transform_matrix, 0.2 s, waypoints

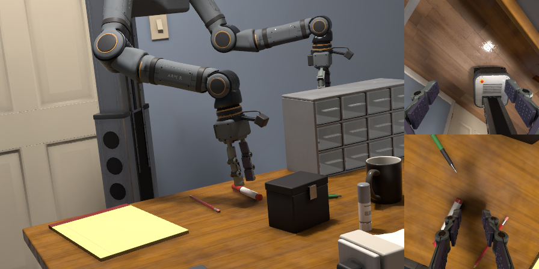R 423 -442 829, 15 -5 -99, -32 -95 0, 37. L 532 216 922, 0 0 -100, 0 -100 0, 106. Camera 841 -1844 1222, -34 92 -19, 94 32 -10
right matrix: 0.937 -0.315 0.149 0.423 -0.312 -0.949 -0.047 -0.442 0.156 -0.003 -0.988 0.829; gripper: 0.037
left matrix: 1.000 -0.002 -0.001 0.532 -0.001 -1.000 0.003 0.216 -0.001 -0.003 -1.000 0.922; gripper: 0.106

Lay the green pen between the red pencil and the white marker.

right matrix: 0.964 -0.032 0.265 0.487 -0.031 -0.999 -0.008 -0.432 0.266 0.000 -0.964 0.830
left matrix: 1.000 -0.001 -0.001 0.532 -0.001 -1.000 0.001 0.216 -0.001 -0.001 -1.000 0.922
